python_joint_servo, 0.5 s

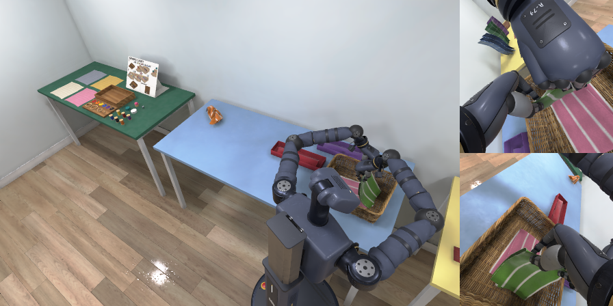R joints 100 5 -87 72 119 -72 -48, 495 123 178, 10 -6 -99, -38 92 -9, 0, tips 13 36 125, 17 52 126, 7 45 63, -10 43 56, -22 42 51. L joints 93 45 -79 85 109 -70 -29, 587 161 178, 1 -1 -100, -38 92 -2, 0, tips 15 -36 125, 17 -52 126, 6 -45 63, -10 -43 56, -22 -42 51. Torso joints 579. Base. Camera -479 -404 1336, 31 66 -69, 85 -51 -10
right.servo_j([1.753, 0.085, -1.511, 1.255, 2.070, -1.263, -0.832])
right.gripper.move(0.000)
right.move_thumb(0.013, 0.036, 0.125)
right.move_index(0.017, 0.052, 0.126)
right.move_middle(0.007, 0.045, 0.063)
right.move_ring(-0.010, 0.043, 0.056)
right.move_little(-0.022, 0.042, 0.051)
left.servo_j([1.631, 0.788, -1.379, 1.484, 1.895, -1.215, -0.497])
left.gripper.move(0.000)
left.move_thumb(0.015, -0.036, 0.125)
left.move_index(0.017, -0.052, 0.126)
left.move_middle(0.006, -0.045, 0.063)
left.move_ring(-0.010, -0.043, 0.056)
left.move_little(-0.022, -0.042, 0.051)
torso.move(0.579)
base.move(0.000, 0.000, 0.000)

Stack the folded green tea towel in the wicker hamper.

right.servo_j([1.733, 0.046, -1.526, 1.250, 2.043, -1.235, -0.811])
right.move_thumb(0.016, 0.049, 0.121)
right.move_index(0.019, 0.039, 0.121)
right.move_middle(0.007, 0.045, 0.062)
right.move_ring(-0.011, 0.044, 0.056)
left.servo_j([1.604, 0.827, -1.380, 1.508, 1.889, -1.216, -0.519])
left.move_thumb(0.016, -0.051, 0.120)
left.move_index(0.019, -0.038, 0.120)
left.move_little(-0.021, -0.041, 0.052)
